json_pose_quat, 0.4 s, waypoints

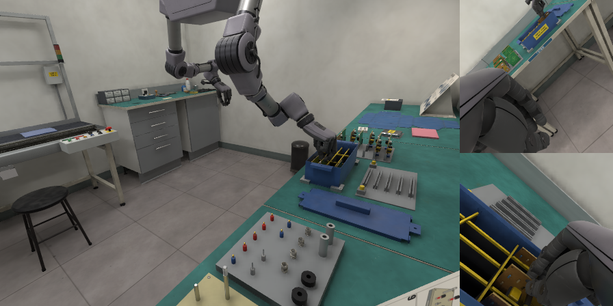R 123 -408 92, -1 -9 -100, 11 -99 9, 0, tips 15 42 123, 21 52 125, 5 51 124, -12 42 56, -28 40 51. L 408 324 196, 5 -9 -99, 10 99 -9, 8, tips 15 -35 124, 21 -58 125, 5 -58 125, -11 -40 66, -27 -38 59. Base. Camera -670 -659 427, 69 62 -36, 65 -76 -6
{"right": {"position": [0.123, -0.408, 0.092], "rotation": [0.047, 0.997, 0.054, -0.007], "gripper": 0.000, "thumb": [0.015, 0.042, 0.123], "index": [0.021, 0.052, 0.125], "middle": [0.005, 0.051, 0.124], "ring": [-0.012, 0.042, 0.056], "little": [-0.028, 0.040, 0.051]}, "left": {"position": [0.408, 0.324, 0.196], "rotation": [0.026, 0.050, 0.997, -0.046], "gripper": 0.008, "thumb": [0.015, -0.035, 0.124], "index": [0.021, -0.058, 0.125], "middle": [0.005, -0.058, 0.125], "ring": [-0.011, -0.040, 0.066], "little": [-0.027, -0.038, 0.059]}, "base": [0.000, 0.000, 0.000]}

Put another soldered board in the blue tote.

{"right": {"position": [0.123, -0.408, 0.081], "rotation": [0.047, 0.997, 0.053, -0.006], "gripper": 0.001, "thumb": [0.020, 0.073, 0.106], "index": [0.019, 0.034, 0.116], "middle": [0.005, 0.037, 0.116], "little": [-0.027, 0.040, 0.051]}, "left": {"rotation": [0.023, 0.050, 0.997, -0.045], "gripper": 0.007, "thumb": [0.015, -0.036, 0.124], "index": [0.021, -0.059, 0.125], "little": [-0.028, -0.038, 0.059]}}
